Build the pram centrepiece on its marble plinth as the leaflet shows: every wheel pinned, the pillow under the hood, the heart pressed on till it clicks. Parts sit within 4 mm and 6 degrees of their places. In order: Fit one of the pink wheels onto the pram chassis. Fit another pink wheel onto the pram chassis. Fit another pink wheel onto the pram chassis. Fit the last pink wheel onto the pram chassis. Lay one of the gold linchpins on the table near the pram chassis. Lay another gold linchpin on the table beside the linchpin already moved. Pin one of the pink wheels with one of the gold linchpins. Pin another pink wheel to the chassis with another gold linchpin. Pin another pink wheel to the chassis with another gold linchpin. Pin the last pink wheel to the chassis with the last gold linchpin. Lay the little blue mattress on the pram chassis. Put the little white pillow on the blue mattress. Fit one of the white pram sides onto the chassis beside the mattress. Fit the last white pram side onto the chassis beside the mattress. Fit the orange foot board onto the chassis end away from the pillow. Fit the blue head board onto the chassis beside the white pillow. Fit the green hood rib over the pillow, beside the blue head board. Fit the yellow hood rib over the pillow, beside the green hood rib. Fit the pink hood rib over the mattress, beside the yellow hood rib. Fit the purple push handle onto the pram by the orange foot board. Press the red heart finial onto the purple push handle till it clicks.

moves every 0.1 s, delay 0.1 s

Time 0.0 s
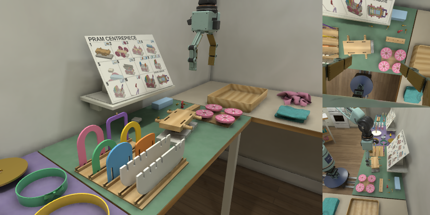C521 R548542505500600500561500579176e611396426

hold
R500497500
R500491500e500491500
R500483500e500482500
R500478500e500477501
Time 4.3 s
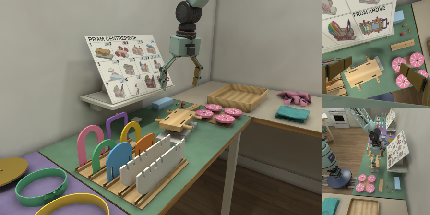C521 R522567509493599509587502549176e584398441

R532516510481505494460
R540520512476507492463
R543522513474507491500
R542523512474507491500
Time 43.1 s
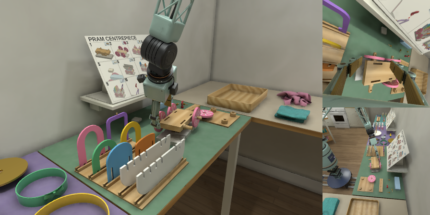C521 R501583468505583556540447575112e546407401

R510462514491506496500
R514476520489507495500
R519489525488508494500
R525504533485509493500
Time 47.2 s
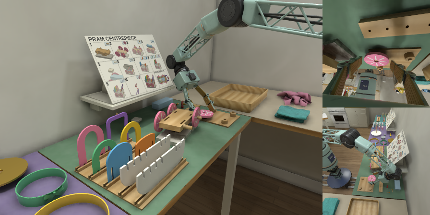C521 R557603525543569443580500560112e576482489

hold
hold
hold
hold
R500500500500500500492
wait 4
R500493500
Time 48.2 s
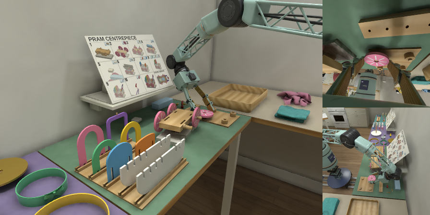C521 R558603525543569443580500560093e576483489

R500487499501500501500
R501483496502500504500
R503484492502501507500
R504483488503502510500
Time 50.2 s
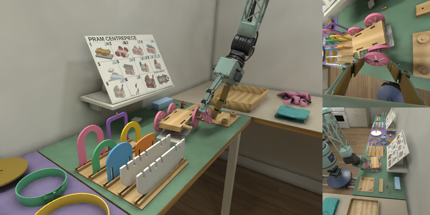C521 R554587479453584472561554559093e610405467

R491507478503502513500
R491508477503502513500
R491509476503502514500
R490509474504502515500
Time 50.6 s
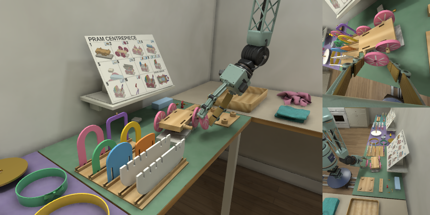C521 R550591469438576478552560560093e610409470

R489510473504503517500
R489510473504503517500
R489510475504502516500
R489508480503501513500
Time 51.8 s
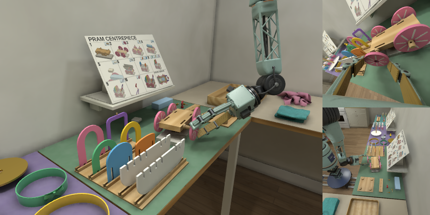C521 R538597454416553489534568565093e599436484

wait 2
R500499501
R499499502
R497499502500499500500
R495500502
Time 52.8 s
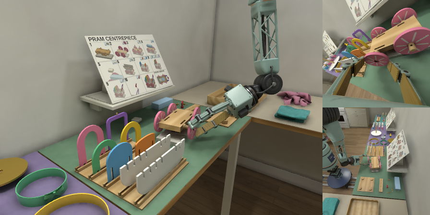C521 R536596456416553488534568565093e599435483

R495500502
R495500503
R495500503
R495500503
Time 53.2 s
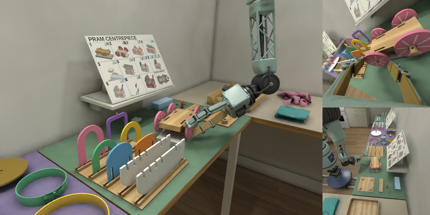C521 R534596457416553488534568565093e597435482

R495501503
R495500503
R495500503
R495501503
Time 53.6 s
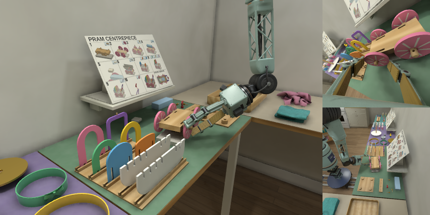C521 R532596458416553488534568565093e596434481

R497500502
hold
hold
R499500500500500500514
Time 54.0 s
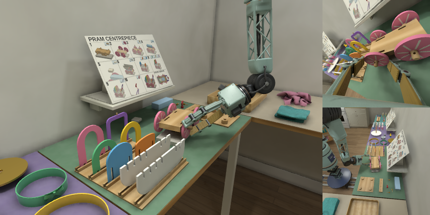C521 R531596459416553488534568565093e595434481

R499500500500500500510
hold
hold
hold
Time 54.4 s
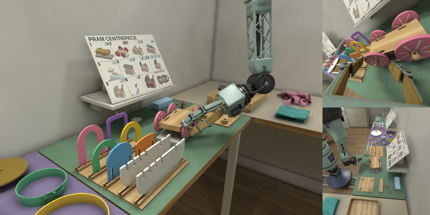C521 R530596459416553488534568565104e595434481

hold
R506497501
R512493502
R519488502499501500500
R523484500499501500460
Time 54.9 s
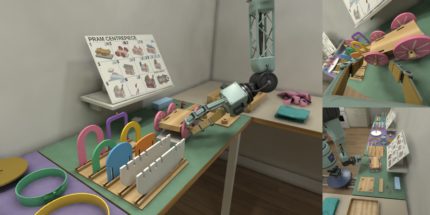C521 R534594459416553489534568565104e597433481

R528479496498502499460
R530476493497504499460
R526479495495505498460
R519485500494506498473
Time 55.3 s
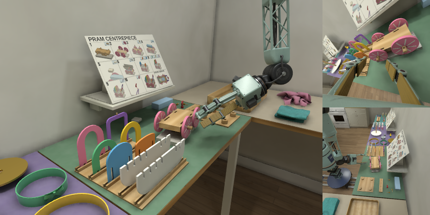C521 R546585457416554492539570561072e608424481

R509492507491506497500
R502499513488507497500
R495504522485510496500
R493504528482513495500
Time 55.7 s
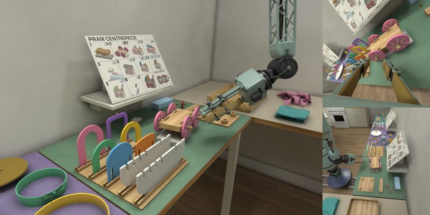C521 R549583461417556493547576545052e614418479

R494498531481515494500
R498491532482517494500
R501482533483518494500
R503477536484520495500
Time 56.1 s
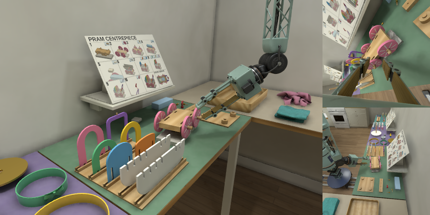C521 R547581474420560494559580511052e616414476

R503479542485521496500
R501485548485521496500
R498493556485521497500
R495498560486521497500
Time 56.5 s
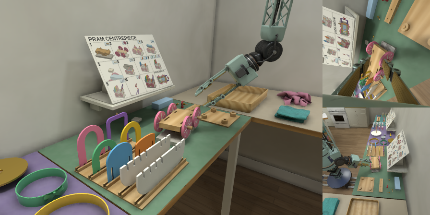C521 R548573493423564502561575474052e621404470

R494500562487522498500
R494500562487523499500
R494501563487524499500
R494502563487524500500
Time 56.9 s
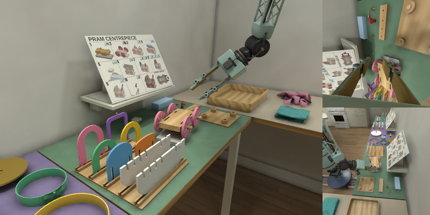C521 R547574519427567510550564441052e622405472

R494501563487525501500
R494501563488525501500
R494501563489525502500
R494501562489526503500
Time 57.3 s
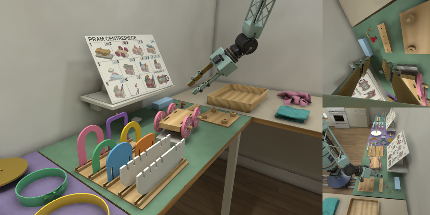C521 R544574545431570518526548416052e621411476

R495500561490526504500
R493501558490525504500
R493505550491523504500
R492511541491522504500
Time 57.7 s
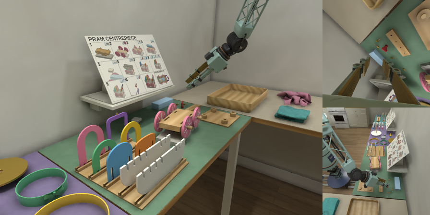C521 R543575570435571528493531405052e620418481

R490521527490521504500
R488530517488521504500
R485538507488519503500
R485540501488517502500
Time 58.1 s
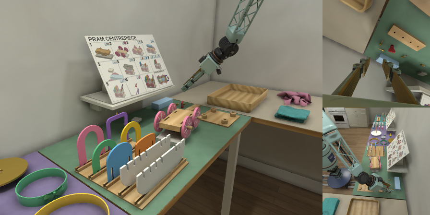C521 R539584581440574532465512407052e615427486

R487538498491514501500
R489532499494509501500
R492522500498505500500
R495514502500502500500
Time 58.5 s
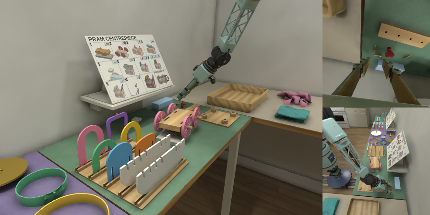C521 R534599581444577532450499414052e608438489

R498507500
hold
hold
hold
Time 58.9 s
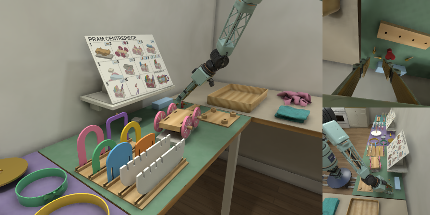C521 R533601581445576533449500414052e606441490

hold
hold
R498502500500501500500
R496504500500502500500
R494507500500503500500
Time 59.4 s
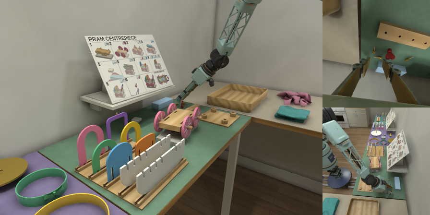C521 R533602581445576533448500414052e606441490

R493508501500503500500
R492510503
R492510504
R494508503
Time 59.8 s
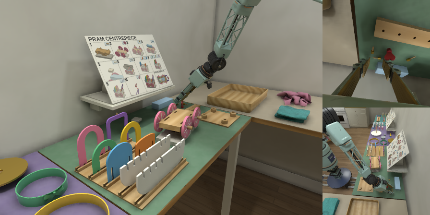C521 R530605582446577535445500416052e603444490

R496505503500501500500
R498502502
hold
hold
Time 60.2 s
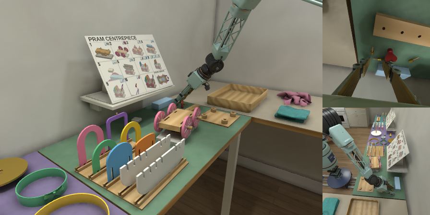C521 R528608583446577535445499416052e602447491

hold
hold
R500500500500500500474
hold
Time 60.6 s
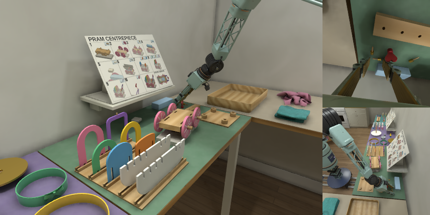C521 R528608583446577535445500417052e602447491

hold
hold
hold
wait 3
R500494500
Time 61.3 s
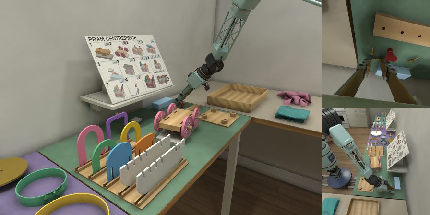C521 R528608583446577535445500417035e602447491

R501488499500499500500
R502485496500495500500
R503485492500490500500
R505483486500484500500
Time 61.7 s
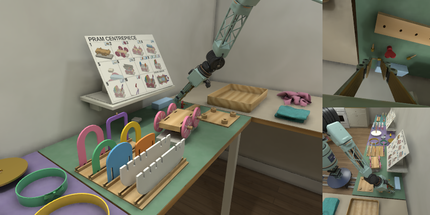C521 R528603582445577533449501414035e603444490

R508479479499478500500
R511477472498474501500
R514479466497472501500
R517482456498471501500
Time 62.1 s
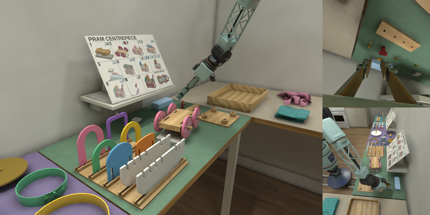C521 R532594573438577517476502403035e610438490

R519485448498470500500
R521488441497471500500
R521490437496471499500
R522490436497471499500
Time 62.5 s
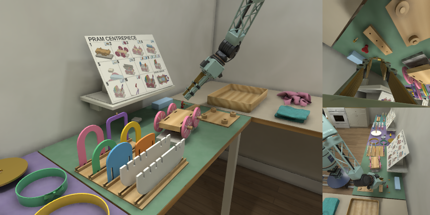C521 R540588550436577492515503401035e617431488

R522490436497471499500
R522490436497471499500
R522491436496471499500
R522491436497471499500
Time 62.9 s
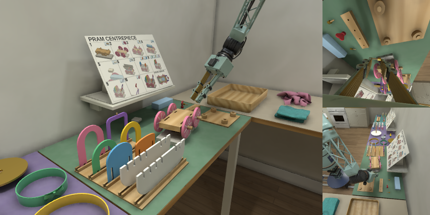C521 R549584524444577469551503414035e619424485

R522491437497472498500
R521494441497472498500
R519500447497473498500
R517512456497474498500
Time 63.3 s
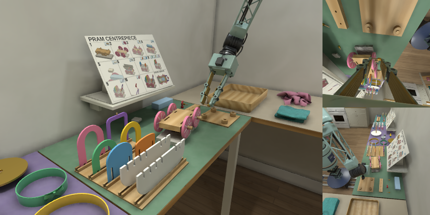C521 R557581498460577451579503439035e616417479

R515525463498475498500
R513538472498477498500
R512544479499479499500
R509541486499482499500
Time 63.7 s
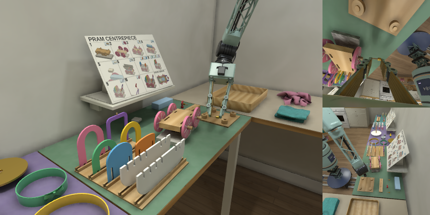C521 R563592484479577439595501469035e607424480

R507532490500486499500
R504522493502491499500
R502516496502495500500
R501511498
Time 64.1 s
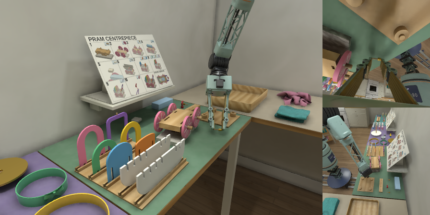C521 R566604480491576436599500486035e599436484

R501508500
R501504500
R500502500
hold
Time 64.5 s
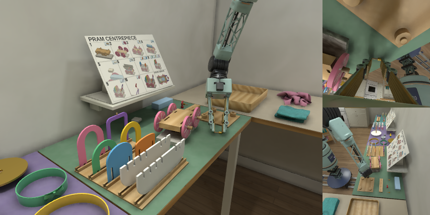C521 R566607480491576436599500487035e598438485

hold
hold
R500500500500500500514
R500500500500500500513
hold
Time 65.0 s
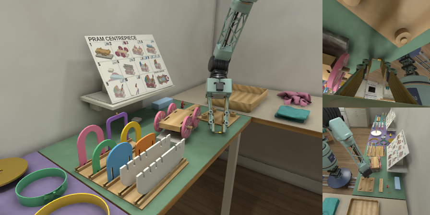C521 R566607480491577436599500487036e598438485

hold
hold
hold
hold
